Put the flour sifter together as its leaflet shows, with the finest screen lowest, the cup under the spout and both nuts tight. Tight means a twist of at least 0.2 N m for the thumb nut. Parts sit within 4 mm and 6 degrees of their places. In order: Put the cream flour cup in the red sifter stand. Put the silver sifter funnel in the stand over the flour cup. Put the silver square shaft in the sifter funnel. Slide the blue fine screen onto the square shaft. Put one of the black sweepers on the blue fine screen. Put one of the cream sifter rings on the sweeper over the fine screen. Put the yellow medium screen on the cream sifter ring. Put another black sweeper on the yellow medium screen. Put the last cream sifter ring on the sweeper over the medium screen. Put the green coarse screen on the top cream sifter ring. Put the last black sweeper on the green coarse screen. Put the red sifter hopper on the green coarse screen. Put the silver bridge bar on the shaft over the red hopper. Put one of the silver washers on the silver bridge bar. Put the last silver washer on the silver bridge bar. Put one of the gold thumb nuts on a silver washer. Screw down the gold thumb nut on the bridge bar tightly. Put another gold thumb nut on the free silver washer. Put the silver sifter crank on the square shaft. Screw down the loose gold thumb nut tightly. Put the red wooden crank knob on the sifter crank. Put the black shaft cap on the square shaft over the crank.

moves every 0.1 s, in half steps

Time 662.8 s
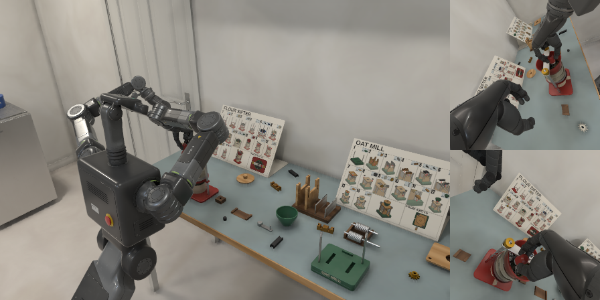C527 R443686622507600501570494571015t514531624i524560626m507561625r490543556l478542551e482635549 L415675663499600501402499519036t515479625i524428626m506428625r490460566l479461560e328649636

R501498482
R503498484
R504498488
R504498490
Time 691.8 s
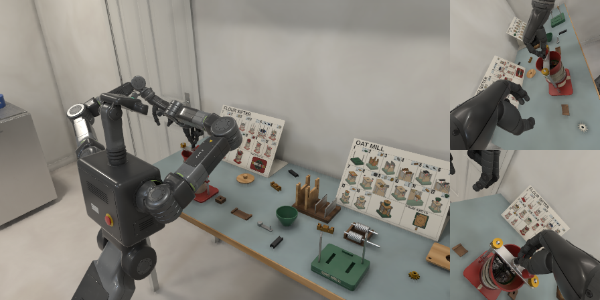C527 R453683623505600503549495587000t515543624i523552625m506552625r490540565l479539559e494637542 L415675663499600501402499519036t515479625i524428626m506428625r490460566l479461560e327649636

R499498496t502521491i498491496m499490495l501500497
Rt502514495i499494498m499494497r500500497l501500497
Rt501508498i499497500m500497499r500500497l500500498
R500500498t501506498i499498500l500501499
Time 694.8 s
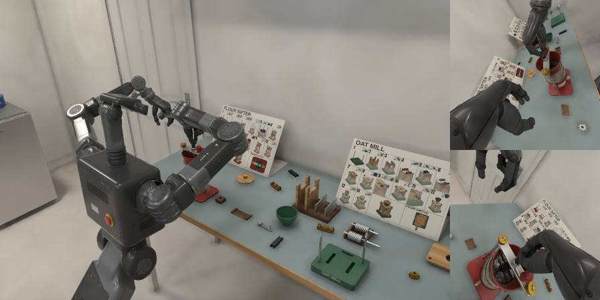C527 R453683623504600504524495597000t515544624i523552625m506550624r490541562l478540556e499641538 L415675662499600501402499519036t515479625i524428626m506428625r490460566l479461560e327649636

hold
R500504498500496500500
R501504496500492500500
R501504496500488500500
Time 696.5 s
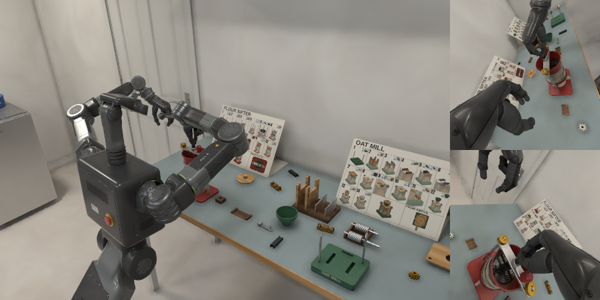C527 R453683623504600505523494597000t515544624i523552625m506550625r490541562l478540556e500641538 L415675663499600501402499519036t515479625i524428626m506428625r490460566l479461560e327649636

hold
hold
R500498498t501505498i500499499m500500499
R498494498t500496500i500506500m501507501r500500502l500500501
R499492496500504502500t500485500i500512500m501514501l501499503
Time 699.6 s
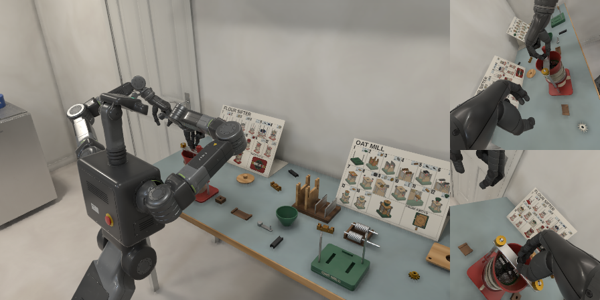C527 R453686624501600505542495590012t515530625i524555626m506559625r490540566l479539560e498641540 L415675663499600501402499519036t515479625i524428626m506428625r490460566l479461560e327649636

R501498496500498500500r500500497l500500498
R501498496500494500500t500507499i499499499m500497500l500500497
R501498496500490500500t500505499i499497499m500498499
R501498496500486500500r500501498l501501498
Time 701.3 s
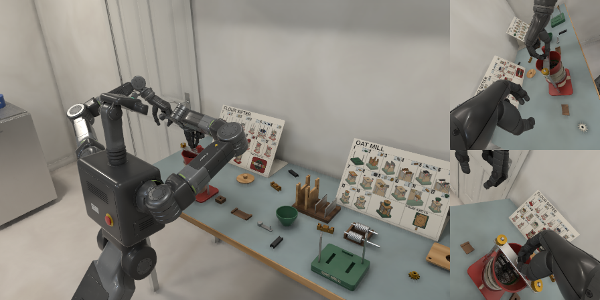C527 R453686624501600505539495592009t516533624i524556626m507558625r490542560l479541554e499641539 L415675663499600501402499519036t515479625i524428626m506428625r490460566l479461560e327649636

R499498496500508500500
R501498496
R501498496500502500500
hold
hold
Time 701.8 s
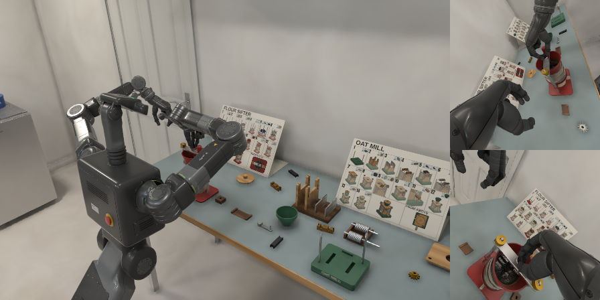C527 R453686623501600505541495591010t515532624i524556626m507558626r490541559l479541554e498641540 L415675663499600501402499519036t515479625i524428626m506428625r490460566l479461560e327649636

Rt500504499i500497499r500500499
Rt500501500i500499500m500499500
Rt500499500i500501500m500501500r500500501
Rt500499500i500502500m500502500r500500501
Rt500498500i500502500m500502500
Rt500498500i500503500m500503500
Rt500495500i499507500m500507500l500500501
Rt500493500i500511500m500509500r500500502
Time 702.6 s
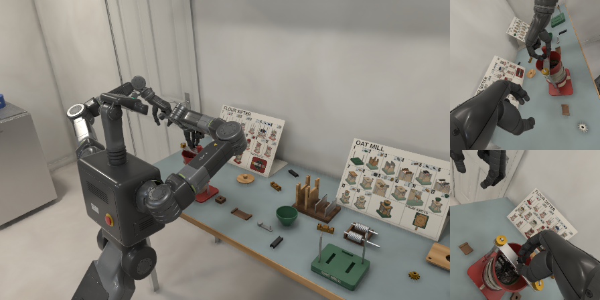C527 R453686623501600505541495591020t515528624i523562626m507564625r490541560l479541554e498641540 L415675663499600501402499519036t515479625i524428626m506428625r490460566l479461560e327649636

Rt500496500r500500503l500499502
Rt500498500r500501503
Rr500500502l500500502
Rr500500502l500500502
hold
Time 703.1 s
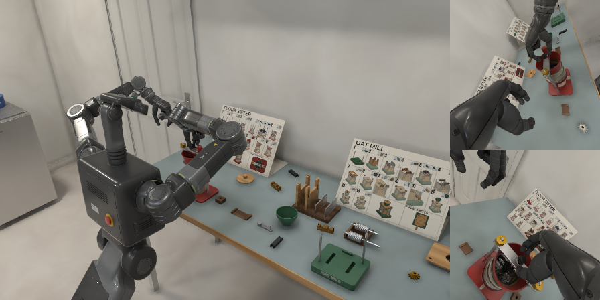C527 R453686623501600505541495591029t515525624i524569626m507569626r490541564l478540557e498641540 L415675663499600501402499519036t515479625i524428626m506428625r490460566l479461560e327649636

Rl500500502
R500496498r500499501l500500501
R500492498
R501488496r500499501
R501480496l501499501
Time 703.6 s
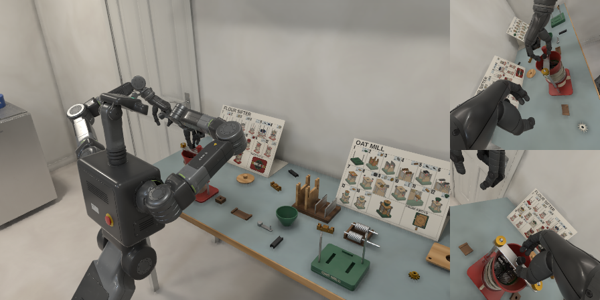C527 R453685624501600505541495591029t515525624i524569626m507569626r490541565l478540558e498640539 L415675663499600501402499519036t515479625i524428626m506428625r490460566l479461560e327649636

R501474496
R499470496
R499472496
R501478496
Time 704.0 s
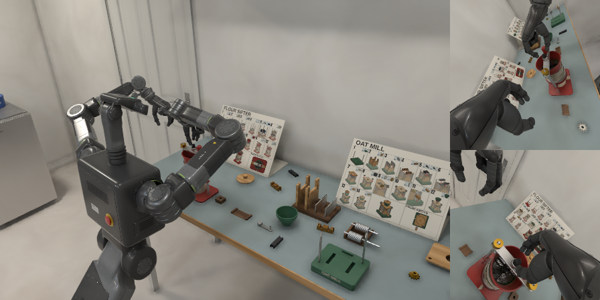C527 R453680623501600505541495591029t515525624i524569626m507569626r490540566l479539559e497638539 L415675663499600501402499519036t515479625i524428626m506428625r490460566l479461560e327649636

R501484496
hold
hold
hold
R501496494t500505500i500494500m500494500
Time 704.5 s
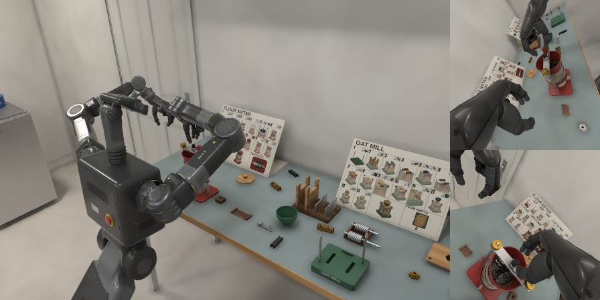C527 R453678623501600505541495591029t515525624i524569626m507569626r490540566l479539559e497637539 L415675663499600501402499519036t515479625i524428626m506428625r490460566l479461560e327649636

R506496491
R510498485t500505500i500494500m500494500
R515500482t500504500i500493500m500494500
R518498478t500504500i500494500m500494500
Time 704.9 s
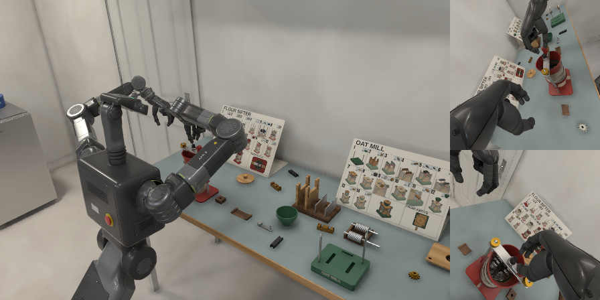C527 R455678621501600505541495591017t515530624i524562626m507562626r490540566l479539559e499637537 L415675663499600501402499519036t515479625i524428626m506428625r490460566l479461560e327649636

R520498477t500504500i500493500m500494500
R520498477t500504500i500493500m500494500
R518502478t500505500i500493500m500494500
R513506484t500505500m500494499
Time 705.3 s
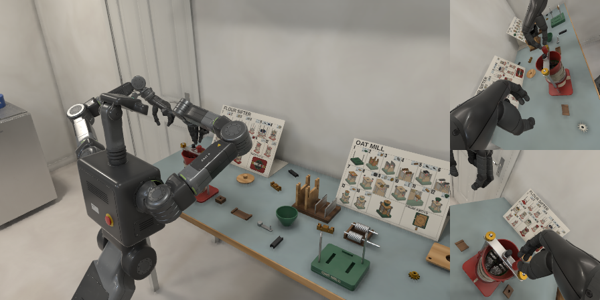C527 R459679617501600505541495591004t515535624i524554626m507554626r490540566l479539559e503638532 L415675663499600501402499519036t515479625i524428626m506428625r490460566l479461560e327649636

R508508489t500505500
R503508492t500505500i499498499
R501506494t500505500
R501506496t500505498i499497499m499497499
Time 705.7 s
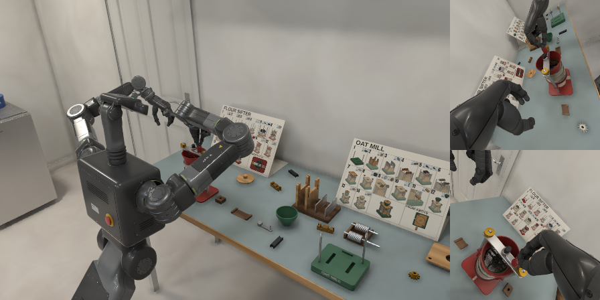C527 R460680616501600505541495591000t515540625i524551626m507551625r490540566l479539559e504639531 L415675663499600501402499519036t515479625i524428626m506428625r490460566l479461560e327649636

R501506496t501512495i498494497m499494497r500500498l500500498
R501506496t502518492i497490496m499491496r500500497
R498506498t502520491i497490495m499491495l501500497
R500508498t502514494i498489496m499493497r500500497
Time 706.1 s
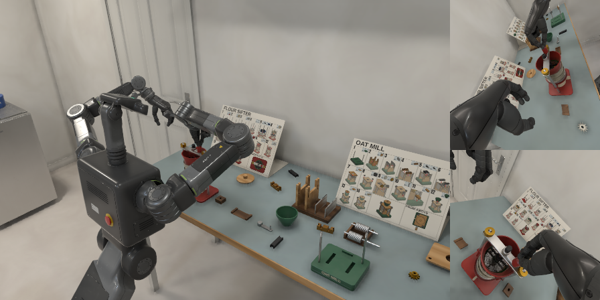C527 R460681616501600506541495591000t515543623i523550625m506549624r490540563l479539557e504639531 L415675663499600501402499519036t515479625i524428626m506428625r490460566l479461560e327649636

R501510496t501509497i499492497m499496498r500500497l500500498
R501510496t501504499i499495499m500498500l500500498
Rr500501499l500501499
hold
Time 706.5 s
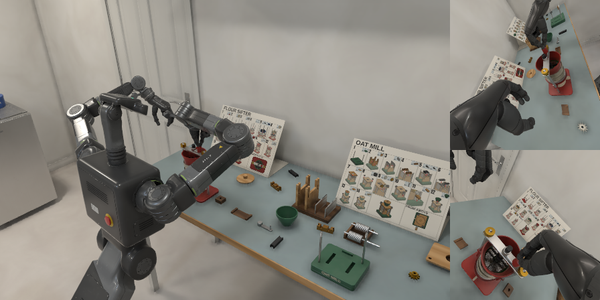C527 R460681616501600506541494591000t515541624i524549625m506547624r490540561l479540555e504640531 L415675663499600501402499519036t515479625i524428626m506428625r490460566l479461560e327649636

hold
R502510498i499495498l500500501
R502512498r500500501
hold
R501514496
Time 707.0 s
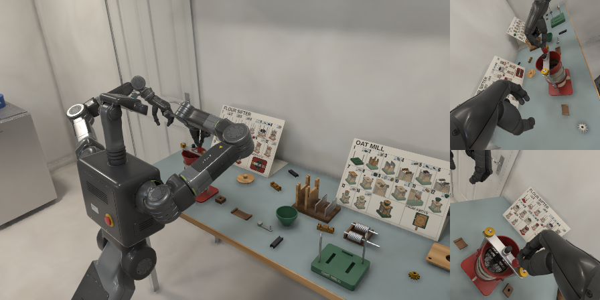C527 R460681616501600506541494591000t515541624i524548625m506547624r490541562l479540556e504640531 L415675662499600501402499519036t515479625i524428626m506428625r490460566l479461560e327649636

hold
hold
R501510496
R499504496
R499498496
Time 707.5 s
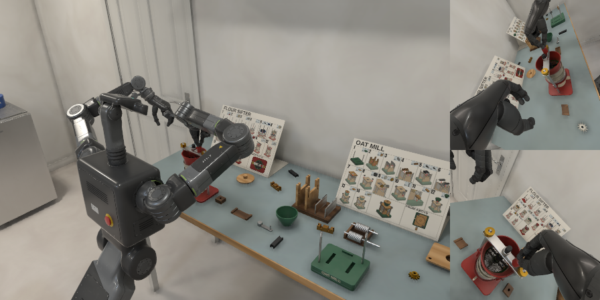C527 R460681616501600506541495591000t515541624i524548625m506547624r490541562l479540556e504640531 L415675663499600501402499519036t515479625i524428626m506428625r490460566l479461560e327649636

R498488498t501507498i498498499
R498472498t501508497m500498499
R498460498t501509497i498497499m500497498r499501499l500500499
R499470496t501510496i498496498r499501498
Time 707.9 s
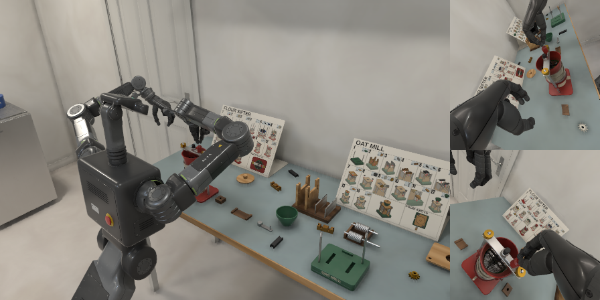C527 R460677616501600505541495591000t515542624i524550625m506548625r490541561l479540556e503637531 L415675663499600501402499519036t515479625i524428626m506428625r490460566l479461560e327649636

Rt501511496i498494497m500496497l500500498
Rt501512495r500500498
R502498498t501512495i498493497m499495497
Rt501513495m499494497l500501499
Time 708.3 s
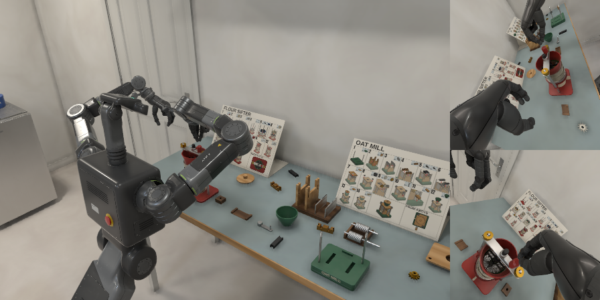C527 R460676616501600505541495591000t515543623i523550625m506549624r490541559l478540554e503637531 L415675663499600501402499519036t515479625i524428626m506428625r490460566l479461560e327649636

R501492496t501507497i499498499m500500499
R501482492t499483504i503520504m501523505r500500502l501500502
R504474485t500458503i503540503m501547504l501499504
R513472472500502500500t500448500i503551499m500548502r500499506l500499503
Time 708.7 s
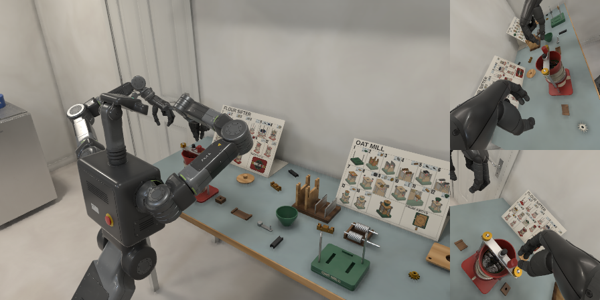C527 R461673615501600505541495591025t515529627i526568629m507569629r490541561l479540555e503636530 L415675663499600501402499519036t515479625i524428626m506428625r490460566l479461560e327649636

R522476453498504500500t500459496i499537496m499532498r500499505
R531482434498506500500i497520496m499518496r500499504l500500502
R537488421498506500500r500500502
R539490417496506501500e529494430
